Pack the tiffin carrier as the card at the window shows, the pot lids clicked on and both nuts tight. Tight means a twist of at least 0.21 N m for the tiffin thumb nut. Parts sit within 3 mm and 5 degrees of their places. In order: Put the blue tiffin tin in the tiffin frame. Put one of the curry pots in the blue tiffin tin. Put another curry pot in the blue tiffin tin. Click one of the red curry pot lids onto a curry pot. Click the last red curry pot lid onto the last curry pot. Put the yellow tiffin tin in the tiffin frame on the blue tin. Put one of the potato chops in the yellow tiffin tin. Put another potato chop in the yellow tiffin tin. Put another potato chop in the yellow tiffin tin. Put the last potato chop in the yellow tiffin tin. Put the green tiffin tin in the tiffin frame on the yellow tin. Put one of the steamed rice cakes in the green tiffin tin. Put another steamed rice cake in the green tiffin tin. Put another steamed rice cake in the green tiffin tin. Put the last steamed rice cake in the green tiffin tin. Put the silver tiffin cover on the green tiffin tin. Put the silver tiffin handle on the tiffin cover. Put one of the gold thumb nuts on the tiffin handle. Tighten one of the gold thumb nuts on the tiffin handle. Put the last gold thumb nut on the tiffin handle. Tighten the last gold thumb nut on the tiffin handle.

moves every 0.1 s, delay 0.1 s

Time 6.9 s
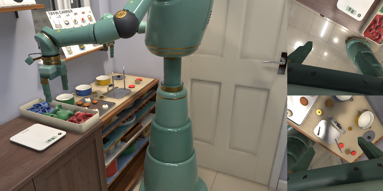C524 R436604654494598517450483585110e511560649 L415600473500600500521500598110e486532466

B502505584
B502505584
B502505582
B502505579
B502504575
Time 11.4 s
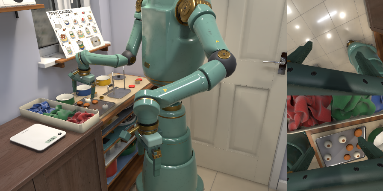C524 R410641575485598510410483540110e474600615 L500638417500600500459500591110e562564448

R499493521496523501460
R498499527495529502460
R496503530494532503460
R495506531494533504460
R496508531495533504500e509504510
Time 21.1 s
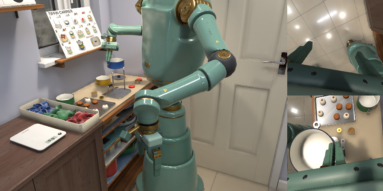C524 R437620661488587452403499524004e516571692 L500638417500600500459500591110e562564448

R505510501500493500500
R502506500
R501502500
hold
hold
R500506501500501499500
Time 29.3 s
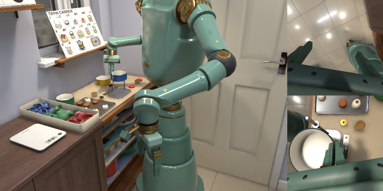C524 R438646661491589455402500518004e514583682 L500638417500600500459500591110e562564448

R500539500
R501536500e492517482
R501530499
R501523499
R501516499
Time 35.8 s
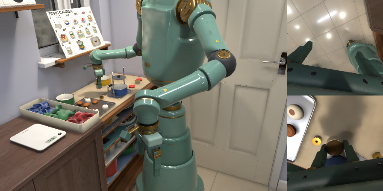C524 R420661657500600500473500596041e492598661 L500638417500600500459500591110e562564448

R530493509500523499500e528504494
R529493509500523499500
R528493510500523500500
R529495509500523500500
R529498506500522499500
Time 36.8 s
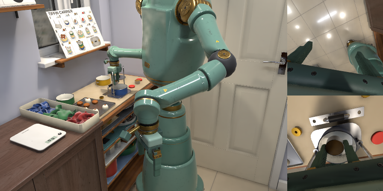C524 R447659663500600499544501590041e518600654 L500638417500600500459500591110e562564448

R500501500500500500500
hold
hold
R500507499
R500514499
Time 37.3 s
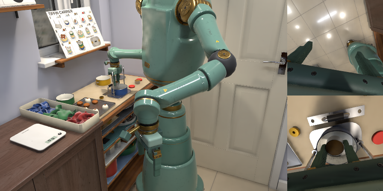C524 R447661663500600499544500590041e518600654 L500638417500600500459500591110e562564448

R501521500
R501524501
R501520501
R501512500
hold
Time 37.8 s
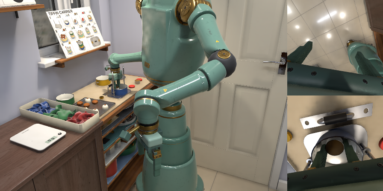C524 R447671663501600499544500590041e517601653 L500638417500600500459500591110e562564448

R500501500500500500514
R500500500500500500505
hold
hold
hold
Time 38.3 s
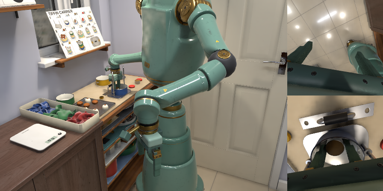C524 R447672663500600499544500590046e517601653 L500638417500600500459500591110e562564448

hold
R500491500
R500482501
R498472501500498500500
R497466501500495500500
R497466507500486500500
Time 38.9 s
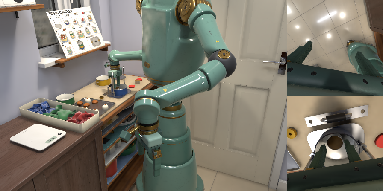C524 R446662663500600499541501591046e518600654 L500638417500600500459500591110e562564448

R500471515500477500516
R509477521500472500500e508486526
R518480524500470499500e517483525
R525484523500469499500e524480523
R530488524500469500500e528477520
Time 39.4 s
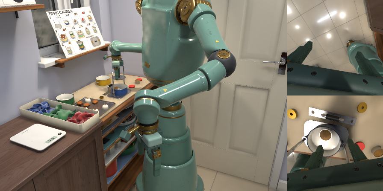C524 R451650672500600500499500600062e522595664 L500638417500600500459500591110e562564448

R534494527500469500500e531476515
R536499530500470500500e530477511
R534506533500471500500e525481507
R530512535500472500500e519485505
R529517536500472500500e513488504
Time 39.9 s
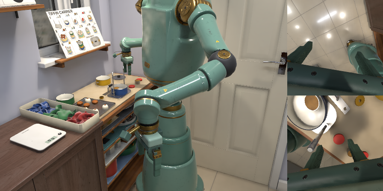C524 R468650690500600500443500582062e538582673 L500638417500600500459500591110e562564448

R529520536500473500500e509490503
R528523536500475500500
R524526533501477500500
R519526526501481500500
R513524517501486500500
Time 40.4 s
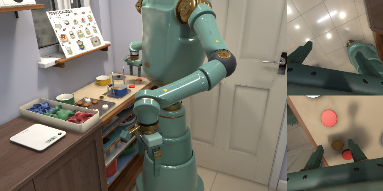C524 R480662706501600499416501554062e539578675 L500638417500600500459500591110e562564449

R507518509
R503513503
hold
R501502500500500500500
hold
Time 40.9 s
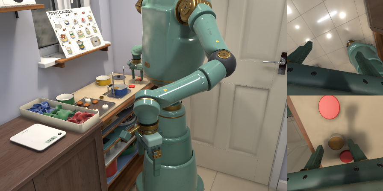C524 R483669710501600500411500546062e537580675 L500638417500600500459500591110e562564449

hold
R499504501
R498508502
R498513502
R499515501
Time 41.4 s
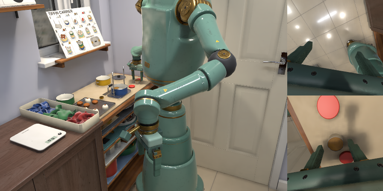C524 R482671710501600500411501546062e536581675 L500638417500600500459500591110e562564449

R500512501
R500507501
R500503500
R500501500
hold
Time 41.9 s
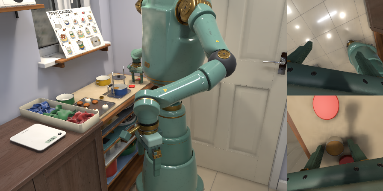C524 R482676711501600500411501546062e533583674 L500638417500600500459500591110e562564449

R500500500500500500475
hold
hold
hold
R500498500
R500492501e504499499
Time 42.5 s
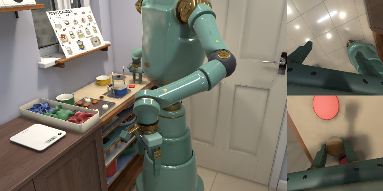C524 R482676710501600500411501546041e533583674 L500638417500600500459500591110e562564449

R500485501
R501478500
R502475500
R502479500
R501487499
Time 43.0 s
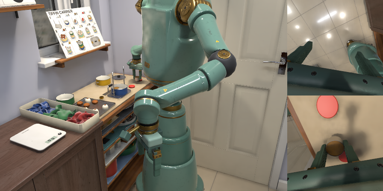C524 R483666711501600500411500546041e538579676 L500638417500600500459500591110e562564448

R500494499
hold
hold
hold
R500499494500495500500
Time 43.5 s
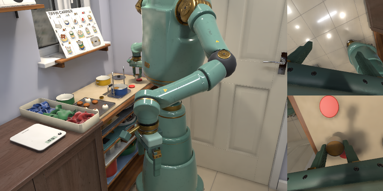C524 R483664710501600500411501546041e539578676 L500638417500600500459500591110e562564448

R500498487500489500500
R499496479500483500500
R497495473500479500500e510498494
R496494471500477500500e509498494
R496495470500476500500
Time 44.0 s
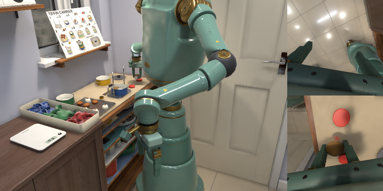C524 R482662699501600501401501517041e543577674 L500638417500600500459500591110e562564448

R496495471499476500500
R496495470499476500500
R495495471499477500500
R495495471500477500500e503498499
R492495472500476500500
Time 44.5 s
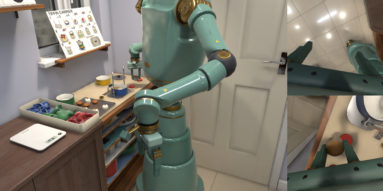C524 R480660685501600500402501478041e545574674 L500638417500600500459500591110e562564448

R488495471499476500500
R484496471499477500500
R480496470499477500500e486507506
R476496471500476500500e481510506
R474496472500476500500e476510509
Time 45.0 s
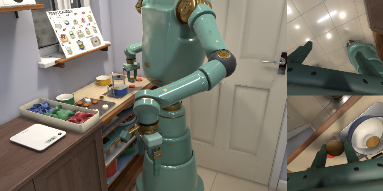C524 R473658670500600500420501440041e541576676 L500638417500600500459500591110e562564448

R471496475500477500500e471510511
R469497478499478500500e467510511
R472502485499480500500e469509508
R478507491499483500500
R487510495500490501500
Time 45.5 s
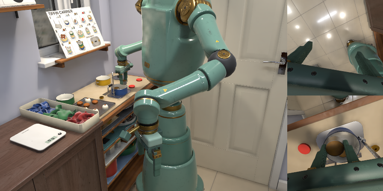C524 R459657658501600500450501413041e526581680 L500638417500600500459500591110e562564448

R494510498500496501500
hold
hold
hold
R501507500
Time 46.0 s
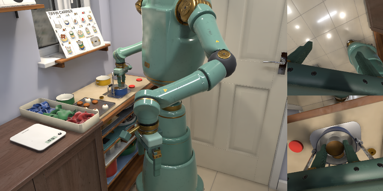C524 R457661657500600500456500410041e522583680 L500638417500600500459500591110e562564448

R502515501
R502522501
R501524502e498509490
R500519501e498509491
R500512501
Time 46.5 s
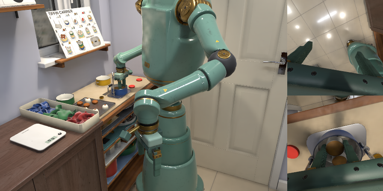C524 R457670658500600500456500410041e521586677 L500638417500600500459500591110e562564448

R500505500
R500501500500500500515
R501500500500500500505
hold
hold
